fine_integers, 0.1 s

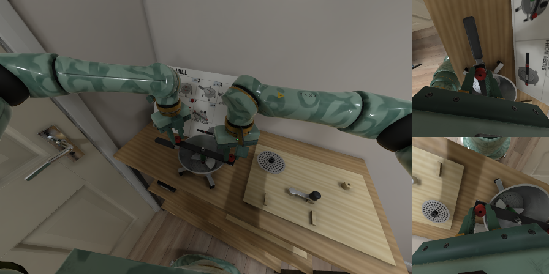R 420 -33 130, -1 -1 -100, -29 96 0, 24. L 476 165 128, 0 -1 -100, 74 -67 1, 25. Base. Camera 153 12 494, 68 10 -73, 14 -99 0
41992,-3256,13017,4617,-30975,71,2432,47594,16460,12817,28595,12744,-137,2460,0,0,0

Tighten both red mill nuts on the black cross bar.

41961,-3258,12983,4604,-30960,102,0,47548,16453,12868,28592,12742,-127,0,-8,-5,-2
